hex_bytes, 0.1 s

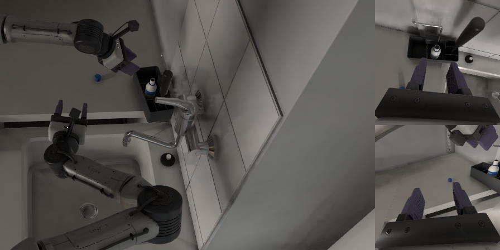R -100 1090 836, 1 3 100, 100 0 -1, 56. L 47 1052 1003, 72 67 19, 25 0 -97, 40. Base. Camera 1239, 16 78 60, 98 -20 0

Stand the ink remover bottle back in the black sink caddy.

8008008008008008006707F87F97A7800800800920800800800
